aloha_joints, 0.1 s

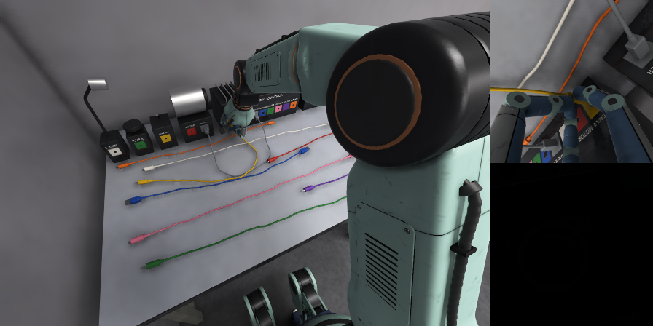R joints 0 11 92 6 37 -12, 612 19 42, 44 7 -89, 88 13 45, 4, tips 0 -5 132, 11 5 147, -12 6 148. Torso joints 45. Base. Camera 90 181 466, 62 -24 -75, -37 -93 0
[-0.005, 0.197, 1.597, 0.106, 0.650, -0.214, 0.03, 0.000, -0.005, 0.132, 0.011, 0.005, 0.147, -0.012, 0.006, 0.148, 0.045, 0.000, 0.000, 0.000]

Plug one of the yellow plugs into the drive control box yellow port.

[-0.009, 0.187, 1.628, 0.089, 0.640, -0.191, 0.00, 0.000, -0.005, 0.133, -0.002, 0.004, 0.142, 0.001, 0.005, 0.142, 0.045, 0.000, 0.000, 0.000]
